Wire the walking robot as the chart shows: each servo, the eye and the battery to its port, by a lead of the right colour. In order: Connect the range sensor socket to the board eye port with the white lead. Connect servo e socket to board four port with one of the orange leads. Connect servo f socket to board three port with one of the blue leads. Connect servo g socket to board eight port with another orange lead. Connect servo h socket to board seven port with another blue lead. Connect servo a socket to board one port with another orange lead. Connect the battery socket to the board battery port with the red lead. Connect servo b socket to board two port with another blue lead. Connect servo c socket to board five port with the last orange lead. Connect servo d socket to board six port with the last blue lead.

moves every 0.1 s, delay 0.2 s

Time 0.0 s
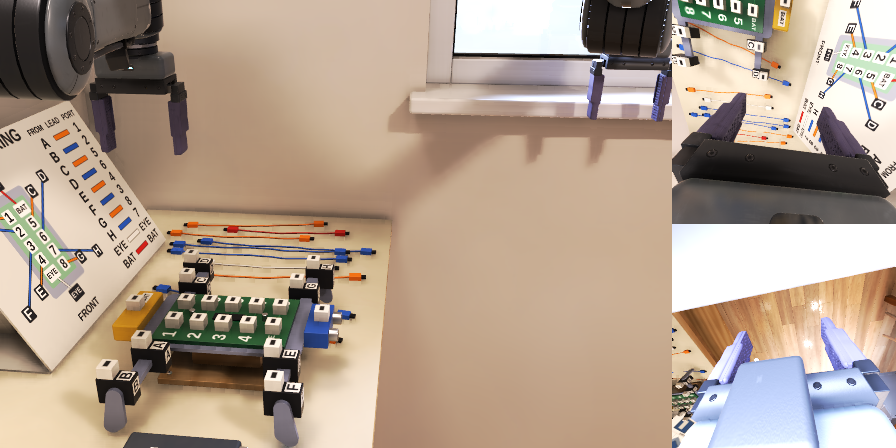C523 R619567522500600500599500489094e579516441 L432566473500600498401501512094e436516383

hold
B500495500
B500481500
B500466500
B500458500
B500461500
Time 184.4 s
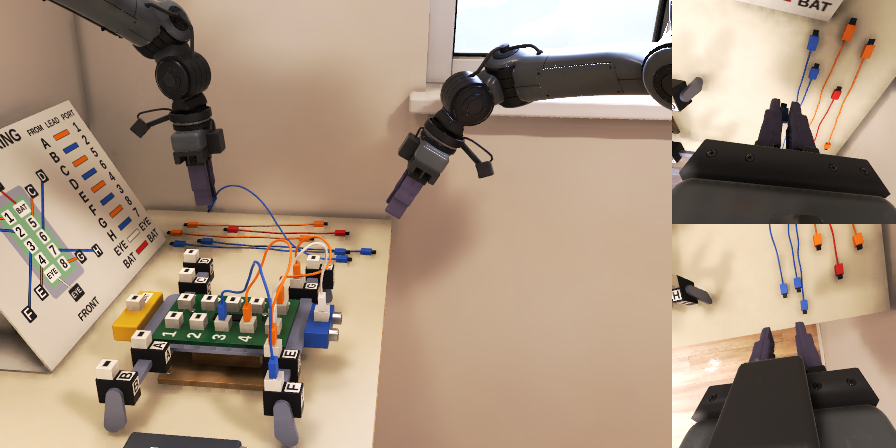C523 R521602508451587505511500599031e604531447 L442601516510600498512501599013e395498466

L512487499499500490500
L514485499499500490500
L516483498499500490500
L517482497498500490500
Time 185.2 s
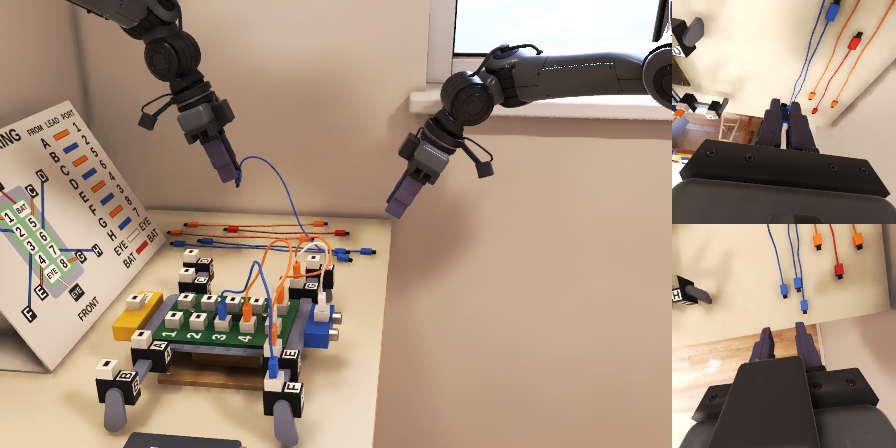C523 R521602508451587505511500599031e604531447 L455589514539592494513501599013e391494463

L519480498
L519479497500500498500
L519479497
L519479497
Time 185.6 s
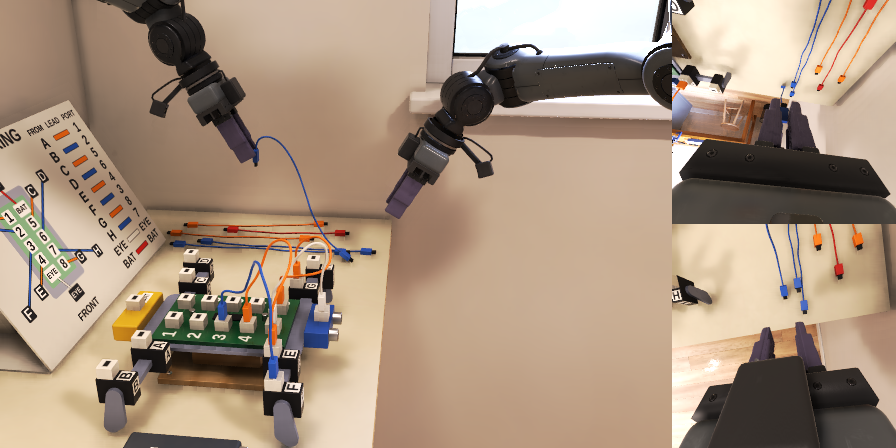C523 R521602508451587505511500599031e604531447 L463579513547588493513501599013e390492462

L520478498
L519478498
L518478498
L517477497
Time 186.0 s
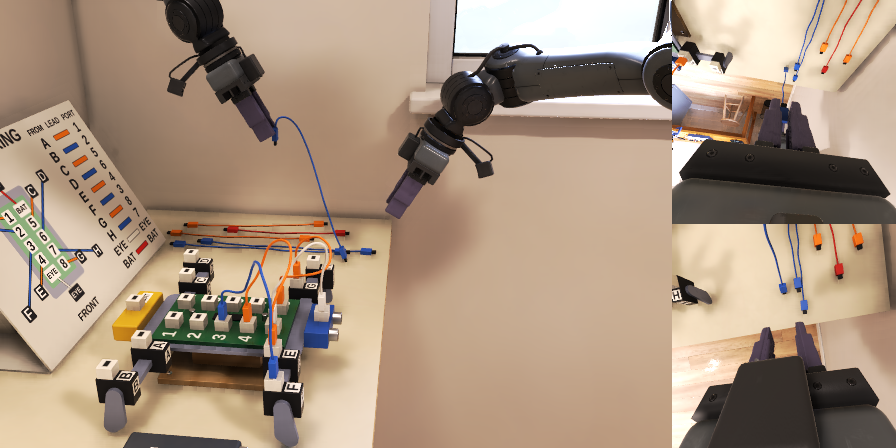C523 R521602508451587505511500599031e604531447 L472570512548587494513500599013e390491463

L516476498
L515476499
L514475499
L513474499
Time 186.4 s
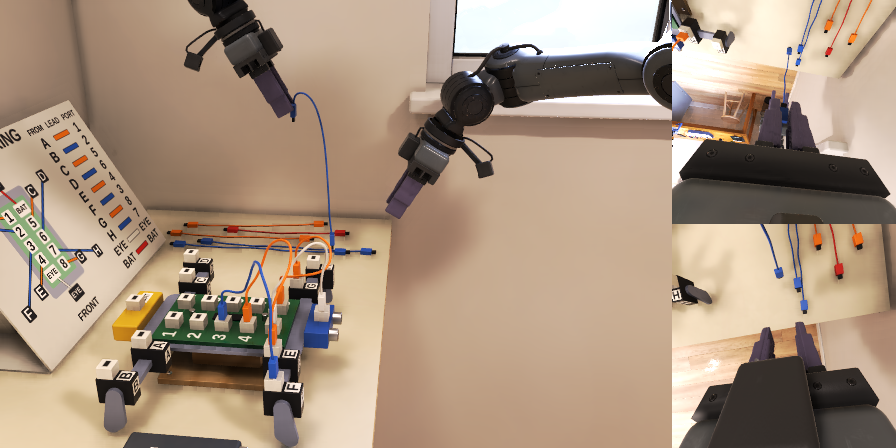C523 R521602508451587505511500599031e604531447 L480559511548587494513500599013e391491466

L510476499e502490511
L507480499e499485511
L504485499
L503491499e500492504
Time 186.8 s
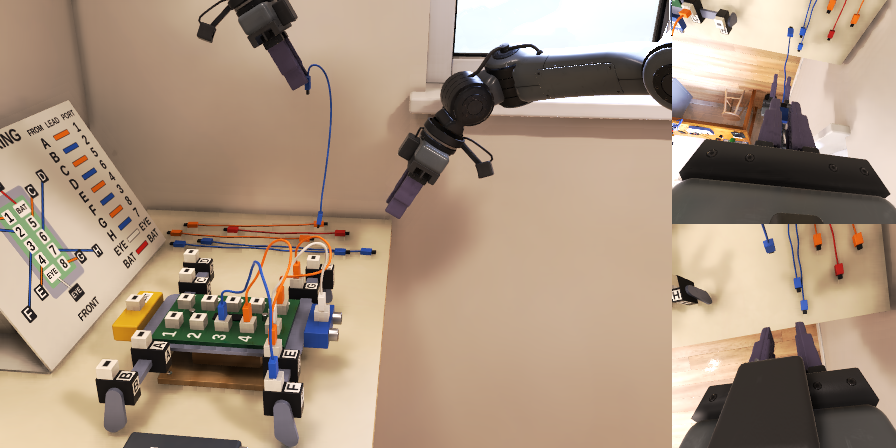C523 R521602508451587505511500599031e604531447 L485548510548587494513500599013e393488470

L502496499
hold
hold
hold
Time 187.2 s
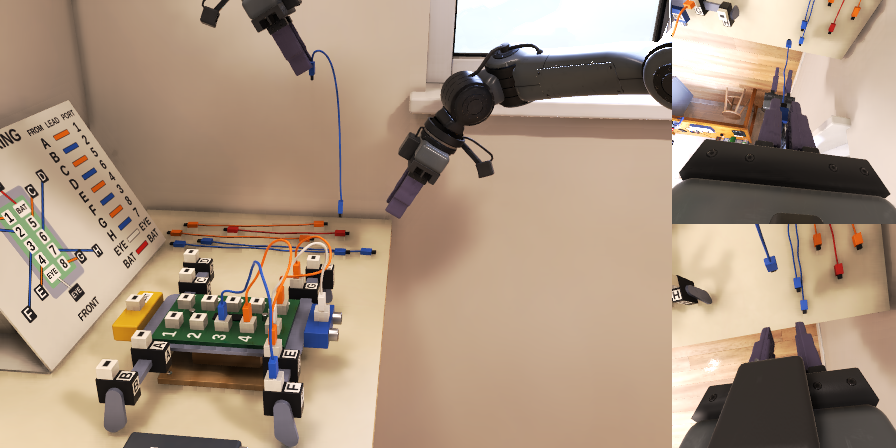C523 R521602508451587506511500599031e604531447 L487544510548587494513500599013e392484473

hold
hold
hold
hold
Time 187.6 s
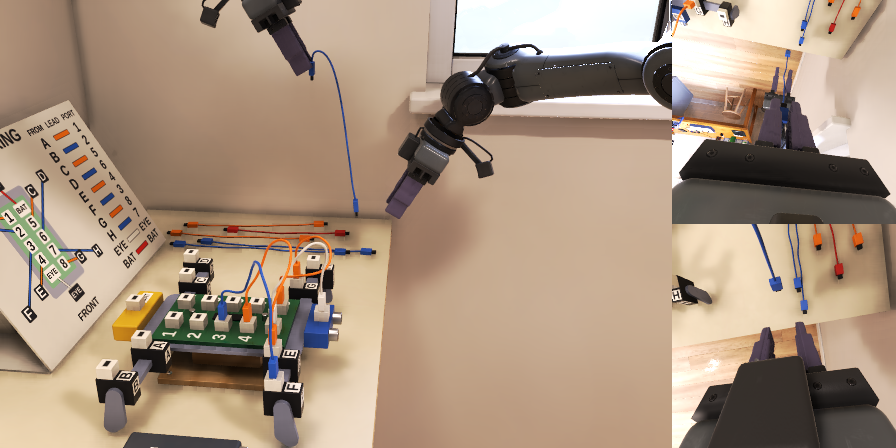C523 R521602508451587505511500599031e604531447 L486544510548587493513500599013e392484472

hold
hold
hold
hold
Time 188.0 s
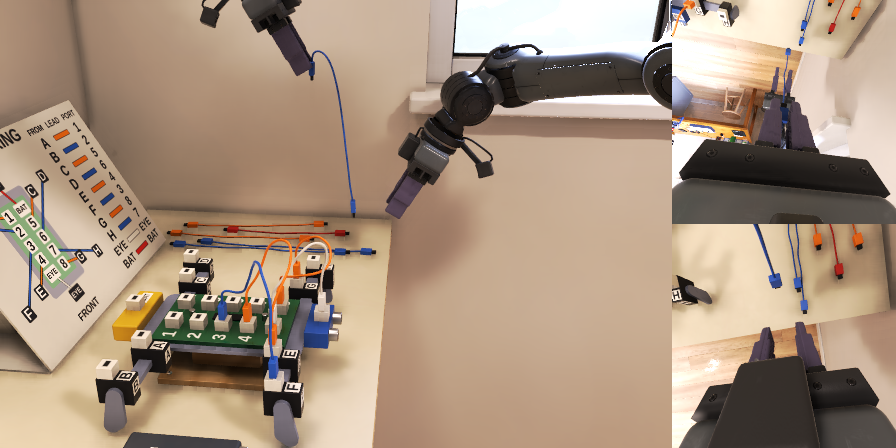C523 R521602508451587505511500599031e604531447 L486544510548587493513500599013e392484472

hold
hold
hold
hold
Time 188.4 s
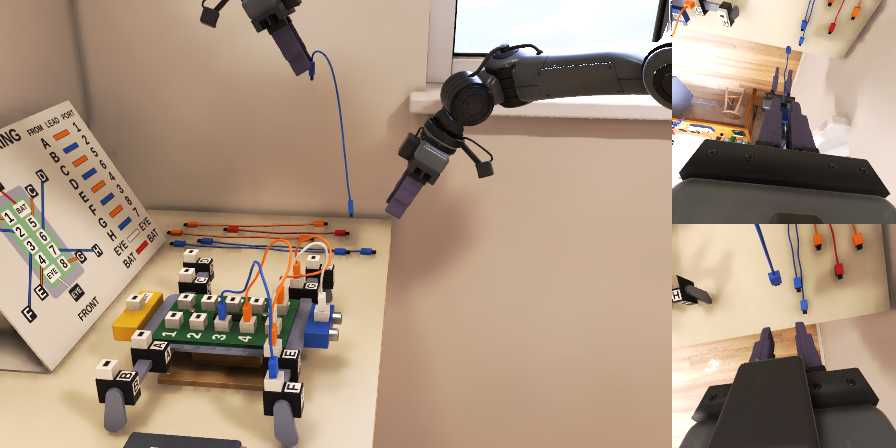C523 R521602508451587505511500599031e604531447 L486544510548587493513500599013e392484472

hold
hold
hold
hold
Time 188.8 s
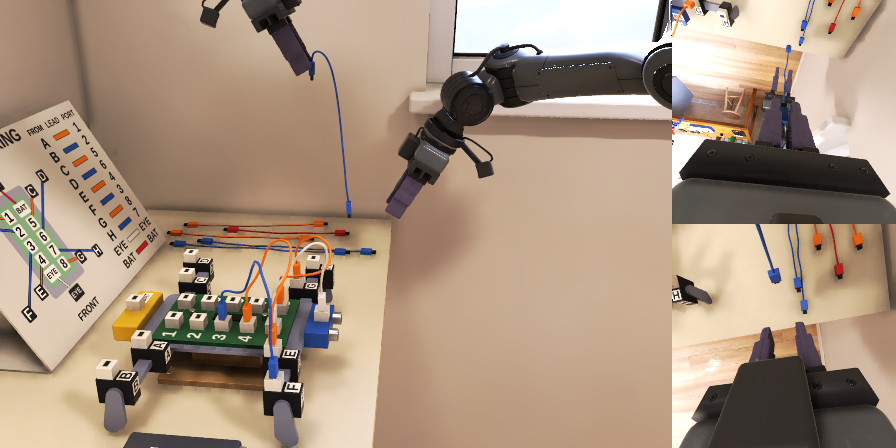C523 R521602508451587505511500599031e604531447 L486544510548587493513500599013e392484472

hold
hold
hold
hold
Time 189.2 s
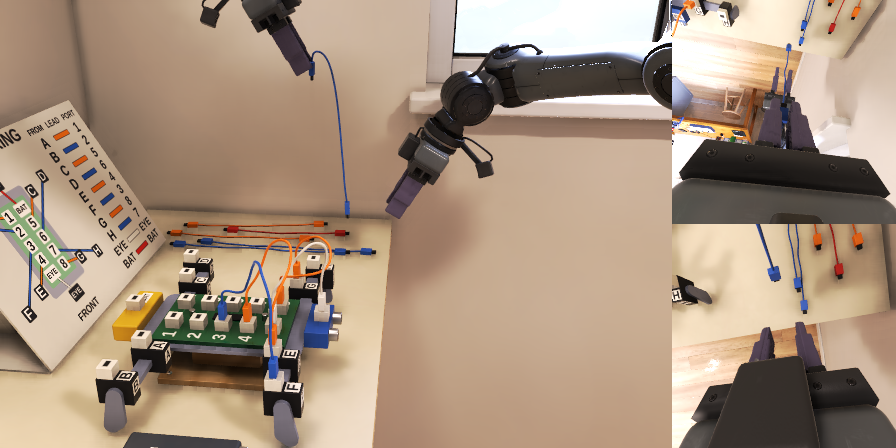C523 R521602508451587505511500599031e604531447 L486544510548587493513500599013e392484472

hold
hold
hold
hold
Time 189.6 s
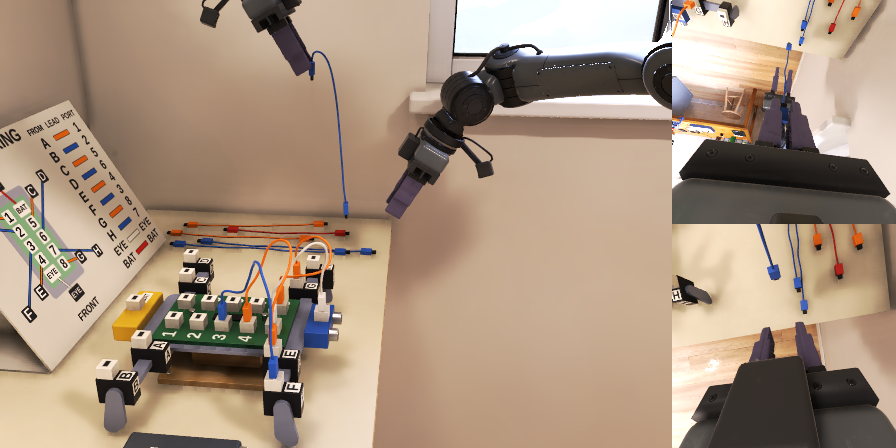C523 R521602508451587505511500599031e604531447 L486544510548587493513500599013e392484472

hold
hold
hold
hold
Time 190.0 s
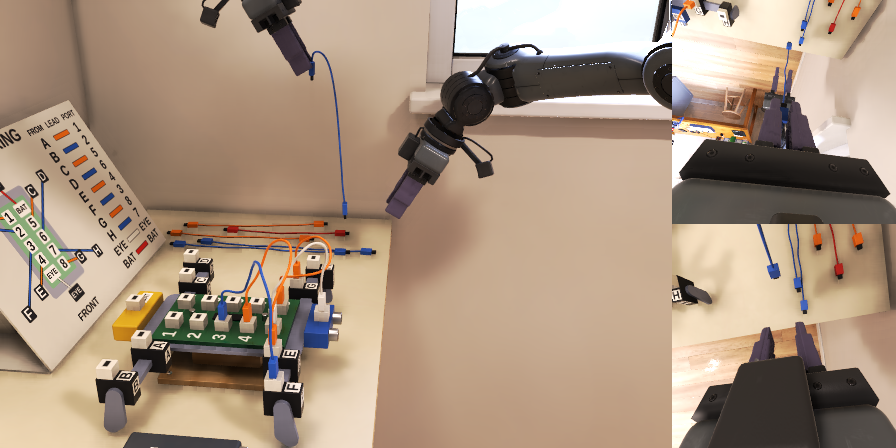C523 R521602508451587505511500599031e604531447 L486544510548587493513500599013e392484472

hold
hold
hold
hold
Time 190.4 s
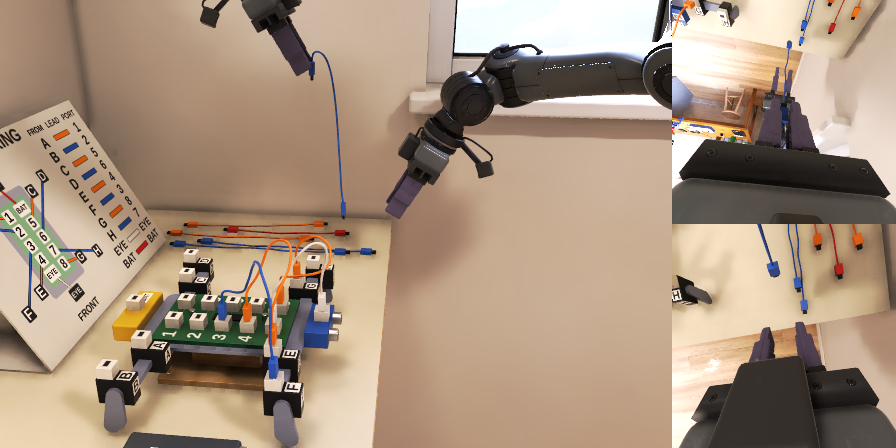C523 R521602508451587505511500599031e604531447 L486544510548587493513500599013e392484472

hold
hold
hold
hold
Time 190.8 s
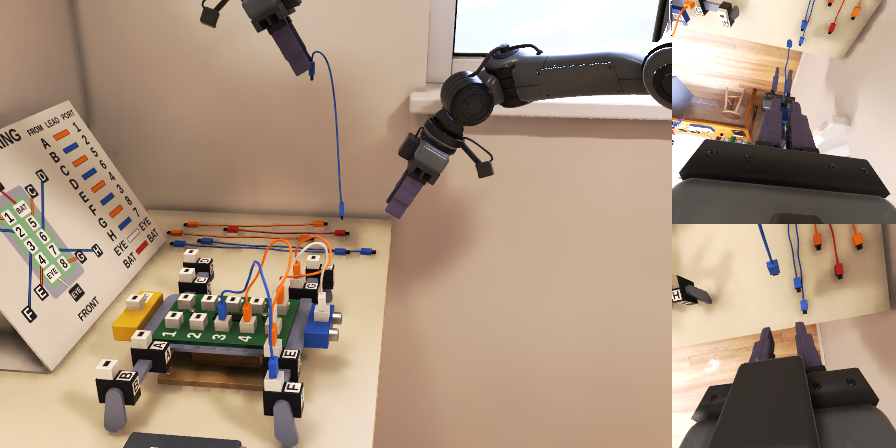C523 R521602508451587505511500599031e604531447 L486544510548587493513500599013e392484472

hold
hold
hold
hold
